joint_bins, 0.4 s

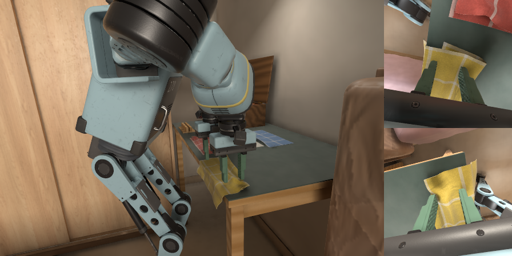R joints 114 67 -122 138 -116 69 -34, 309 -280 808, 0 0 -100, -94 -34 -1, 37. L joints 98 -11 -104 103 71 -84 47, 254 -125 807, 0 0 -100, 94 34 0, 37. Torso joints 423. Base. Camera 270 -787 1073, -12 96 -24, 99 11 -6

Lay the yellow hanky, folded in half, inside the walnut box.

129 120 133 117 137 127 124 90 133 133 129 122 133 132 116 93 128 128 128 128
